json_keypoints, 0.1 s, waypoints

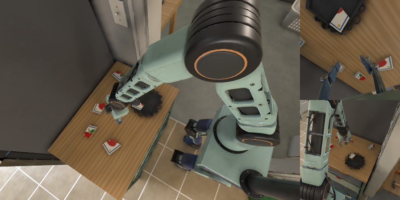R 538 138 71, 32 9 -94, -80 56 -22, 78. Base. Camera 248 239 775, 22 -33 -92, -88 -48 -3
{"arm": {"points": [498.9, 127.2, 184.1, 577.3, 110.3, 82.1, 498.6, 165.3, 60.1]}, "base": [0.0, 0.0, 0.000]}

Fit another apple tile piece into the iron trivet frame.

{"arm": {"points": [557.9, 208.2, 181.1, 616.2, 178.5, 69.0, 570.2, 265.5, 65.4]}, "base": [-0.2, 0.1, 0.000]}
